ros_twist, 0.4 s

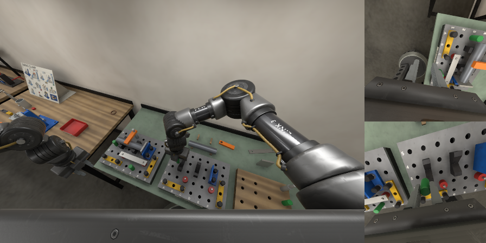R 382 25 171, 0 -1 -100, -35 -94 1, 23. L 310 450 227, 0 0 -100, 91 -42 0, 32. Base. Head 0 51. Camera 126 2 810, 63 0 -78, 0 -100 0

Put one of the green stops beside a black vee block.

right_twist: {linear: {x: 0.009, y: 0.078, z: -0.090}, angular: {x: 0.00, y: 0.00, z: 0.00}}
right_gripper: {position: 0.010}
left_twist: {linear: {x: 0.000, y: 0.000, z: 0.000}, angular: {x: 0.00, y: 0.00, z: 0.00}}
left_gripper: {position: 0.032}
cmd_vel: {linear: {x: 0.000, y: 0.000}, angular: {z: 0.000}}
head: {pan: 0.00, tilt: 0.00}
